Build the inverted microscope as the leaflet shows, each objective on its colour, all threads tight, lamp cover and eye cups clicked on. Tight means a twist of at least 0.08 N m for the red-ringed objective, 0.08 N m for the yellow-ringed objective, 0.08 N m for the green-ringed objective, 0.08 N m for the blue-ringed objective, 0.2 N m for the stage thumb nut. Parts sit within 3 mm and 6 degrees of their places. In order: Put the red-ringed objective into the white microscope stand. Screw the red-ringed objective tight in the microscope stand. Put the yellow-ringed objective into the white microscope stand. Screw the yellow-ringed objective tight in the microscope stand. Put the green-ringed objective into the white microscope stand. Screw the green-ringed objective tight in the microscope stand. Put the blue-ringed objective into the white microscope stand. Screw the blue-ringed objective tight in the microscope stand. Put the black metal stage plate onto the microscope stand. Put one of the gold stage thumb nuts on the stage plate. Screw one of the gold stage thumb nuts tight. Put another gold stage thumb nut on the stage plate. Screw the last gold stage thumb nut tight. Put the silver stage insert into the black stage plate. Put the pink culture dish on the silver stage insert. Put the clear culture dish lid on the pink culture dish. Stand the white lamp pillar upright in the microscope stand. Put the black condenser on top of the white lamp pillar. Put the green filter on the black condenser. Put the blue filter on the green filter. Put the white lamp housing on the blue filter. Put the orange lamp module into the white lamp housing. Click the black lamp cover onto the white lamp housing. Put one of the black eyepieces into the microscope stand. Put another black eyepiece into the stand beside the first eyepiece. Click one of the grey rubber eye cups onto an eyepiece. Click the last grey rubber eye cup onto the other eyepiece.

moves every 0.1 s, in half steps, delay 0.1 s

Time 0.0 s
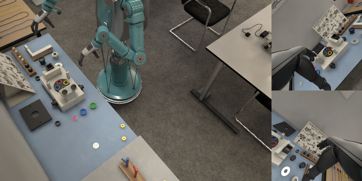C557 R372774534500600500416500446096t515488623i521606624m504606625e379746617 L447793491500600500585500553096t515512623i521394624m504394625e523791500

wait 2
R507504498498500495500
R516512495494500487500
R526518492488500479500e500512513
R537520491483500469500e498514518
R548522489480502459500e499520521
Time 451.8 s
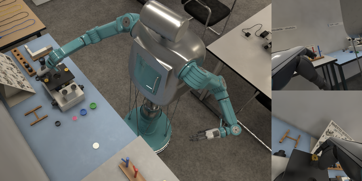C557 R376823469499600500403499475012t514527625i516564627m506545569e454772526 L614829386428567514563556555096t515512623i521394624m504394625e639778443

Rt501497499i499504499
Rt497498499i504503499
Rt491500500i510500500
Rt486504500i513496500
Rt486507500i512493500
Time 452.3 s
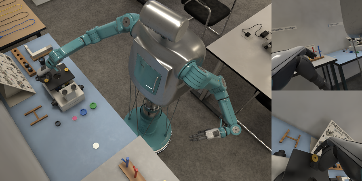C557 R376823469499600500403499475015t506526625i524566626m506545569e454772526 L614829386428567514563556555096t515512623i521394624m504394625e639778443

Rt493508500i506492499
Rt501509500i500492499
Rt507510500i496491499
Rt508507500i495493499
Rt508505500
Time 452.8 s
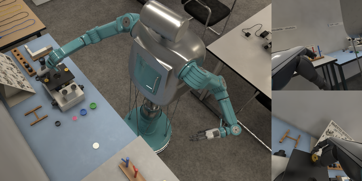C557 R376823469499600500403499475002t501534625i528558626m506545569e454772526 L614829386428567514563556555096t515512623i521394624m504394625e639778443

Ri496495498
Rt509505499i495496498
Rt510505499i494496498
Rt511505499i493496498
Rt511506498i493495497
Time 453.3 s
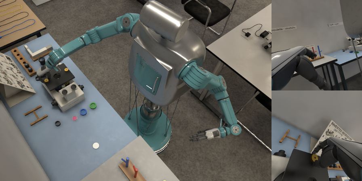C557 R376823469499600500403499475008t505530625i523561627m506545569e454772526 L614829386428567514563556555096t515512623i521394624m504394625e639778443

Rt511507498
Rt510508498i496493498
Rt506501500i497500500
R500500500t504499500i498502500
Rt502496499i499504499
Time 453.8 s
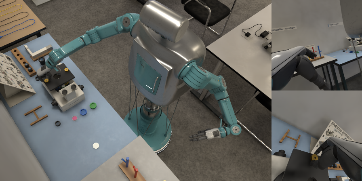C557 R376823469499600500403499475012t514527625i515565626m506545569e454772526 L614829386428567514563556555096t515512623i521394624m504394625e639778443

Rt499497499i502503499
Rt493499499i507501500
Rt487503500i512497500
Rt485507500i513493500
Rt490508500i509492500
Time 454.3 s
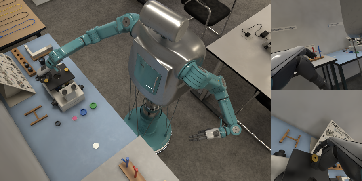C557 R376823469499600500403499475012t503527625i527565626m506545569e454772526 L614829386428567514563556555096t515512623i521394624m504394625e639778443

Rt498508500i502492500
Rt505509500i497491499
Rt507509499i494491498
Rt508506500i496494499
Ri496495498
Rt508504500i495496498
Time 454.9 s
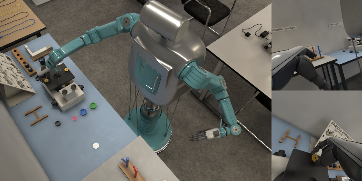C557 R376823469499600500403499475002t501534625i528558626m506545569e454772526 L614829386428567514563556555096t515512623i521394624m504394625e639778443

Rt509504499i494496498
Rt511504499i494496498
Rt511505498i494495497
Rt511506498i494494497
Rt510508498i494493498
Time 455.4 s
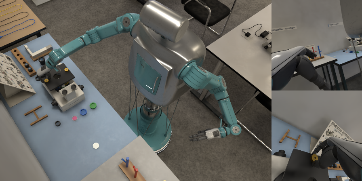C557 R376823469499600500403499475009t508529625i521562626m506545569e454772526 L614829386428567514563556555096t515512623i521394624m504394625e639778443

Rt509509498
Rt505500500i498501500
Rt503497500i500504500
Rt501496499
Rt495498499i504502499
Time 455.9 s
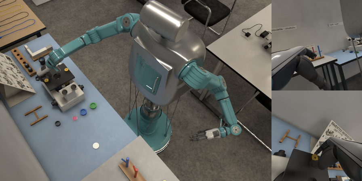C557 R376823469499600500403499475014t515526625i515566626m506545569e454772526 L614829386428567514563556555096t515512623i521394624m504394625e639778443

Rt489501500i510499500
Rt485506500i514495500
Rt487507500i512493500
Rt495508500i505492499
Rt502509500i498491499
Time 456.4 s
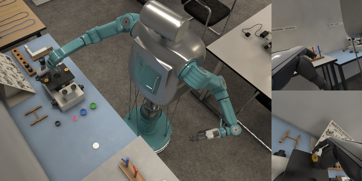C557 R376823469499600500403499475008t499530625i530562626m506545569e454772526 L614829386428567514563556555096t515512623i521394624m504394625e639778443

Rt507510499i495491498
Rt508506500
Ri496495498
Rt508505499i495495498
Rt509505499i495496498
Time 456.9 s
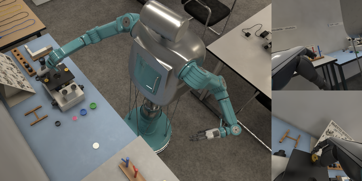C557 R376823469499600500403499475003t502533625i528558626m506545569e454772526 L614829386428567514563556555096t515512623i521394624m504394625e639778443

Rt510505499i494496498
Rt511505499i494495498
Rt511506498i493495498
Rt511507498i494494498
Rt510508498
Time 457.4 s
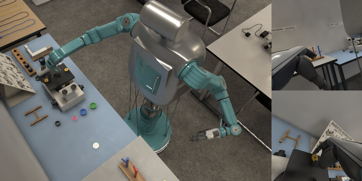C557 R376823469499600500403499475010t509528625i519563626m506545569e454772526 L614829386428567514563556555096t515512623i521394624m504394625e639778443

Rt505501500i497500500
Rt503498500i499503500
Rt501496499i499504499
Rt498497499i502503499
Rt492500500i508500500
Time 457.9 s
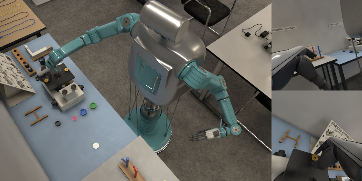C557 R376823469499600500403499475015t515525625i515566626m506545569e454772526 L614829386428567514563556555096t515512623i521394624m504394625e639778443

Rt487504500i513496500
Rt486507500i513493500
Rt492508500i508493500
Rt499509500i501492500
Rt506510500i496491499
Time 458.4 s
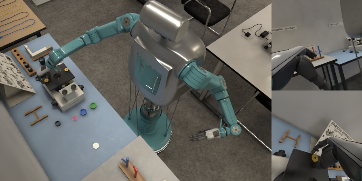C557 R376823469499600500403499475007t499531625i531561626m506545569e454772526 L614829386428567514563556555096t515512623i521394624m504394625e639778443

Rt507509499i494491498
Rt508505500i496494498
Rt508505499i496495498
Rt509504499i496495498
Rt509504499i494496498
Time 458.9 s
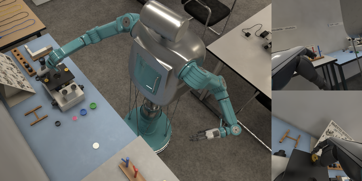C557 R376823469499600500403499475003t502533625i527558626m506545569e454772526 L614829386428567514563556555096t515512623i521394624m504394625e639778443

Rt510505499i493496498
Rt511506498i493495497
Rt511507498i494494497
Rt510508498i495493498
Rt508509498
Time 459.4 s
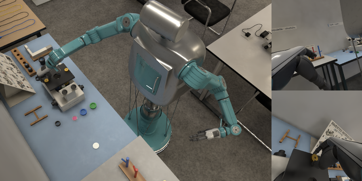C557 R376823469499600500403499475011t510528625i518563626m506545569e454772526 L614829386428567514563556555096t515512623i521394624m504394625e639778443

Rt504499500i498501500
R500500500t502496500i499504500
Rt500496499i501504499
Rt494499500i506502500
Rt489503500i512498500
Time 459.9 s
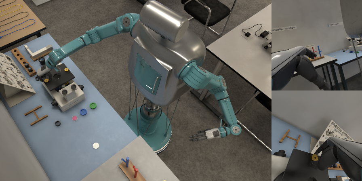C557 R376823469499600500403499475016t514525625i516567626m506545569e454772526 L614829386428567514563556555096t515512623i521394624m504394625e639778443

Rt486506500i514494500
Rt489508500i510492500
Rt496508499i503492499
Rt503509500i497491499
Rt507509499i495491498
